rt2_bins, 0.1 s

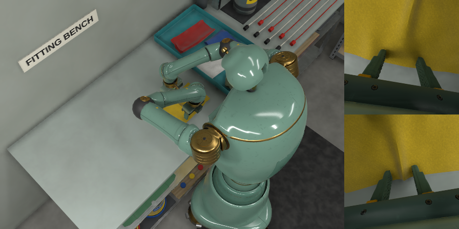R 499 -10 775, -15 0 -99, 1 100 0, 40. L 380 -9 775, 9 0 -100, -1 -100 0, 60. Base. Camera -157 711 2330, 33 -36 -87, -73 -69 1

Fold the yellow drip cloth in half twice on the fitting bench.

0 128 128 128 128 128 128 162 128 128 128 128 128 128 116 128 128 128
